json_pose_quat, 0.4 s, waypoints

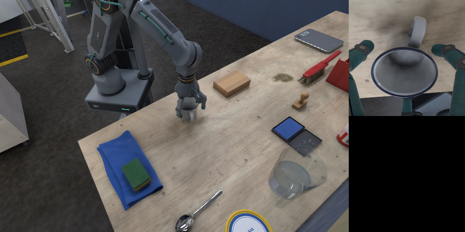R 252 464 52, 0 0 -100, 14 -99 0, 101, tips 0 -67 147, 46 27 147, -48 28 147. Camera 810 558 662, -62 -17 -76, -19 98 -6
{"arm": {"position": [0.252, 0.464, 0.052], "rotation": [0.001, 0.998, 0.070, 0.000], "gripper": 0.101, "thumb": [0.000, -0.067, 0.147], "index": [0.046, 0.027, 0.147], "middle": [-0.048, 0.028, 0.147]}}

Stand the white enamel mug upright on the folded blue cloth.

{"arm": {"gripper": 0.092, "index": [0.040, 0.023, 0.147], "middle": [-0.042, 0.025, 0.147]}}
